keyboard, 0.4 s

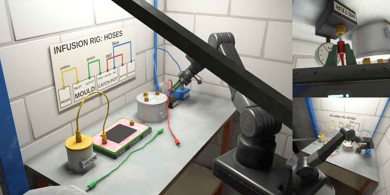R 164 669 1641, -70 71 -8, 11 0 -99, 17. Base. Camera 782, 0 40 92, 100 1 0

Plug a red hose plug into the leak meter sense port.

> f13 s1 x17
